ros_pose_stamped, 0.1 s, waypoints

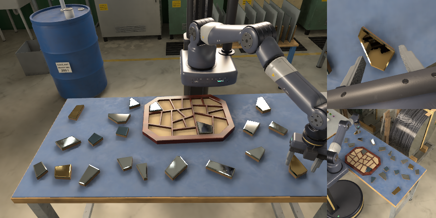R 660 293 31, -1 0 -100, 37 93 -1, 69. Base. Camera 1195 -135 722, -78 -5 -63, -3 100 -5
pose: {position: {x: 0.6603, y: 0.2927, z: 0.0309}, orientation: {x: -0.190, y: -0.982, z: 0.003, w: 0.003}}
gripper: {position: 0.0688}
base: {forward: 0.0000, left: 0.0000, turn_left: 0.000}

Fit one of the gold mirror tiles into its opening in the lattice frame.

pose: {position: {x: 0.6602, y: 0.2924, z: 0.0234}, orientation: {x: -0.190, y: -0.982, z: 0.002, w: 0.003}}
base: {forward: 0.0001, left: 0.0002, turn_left: 0.000}
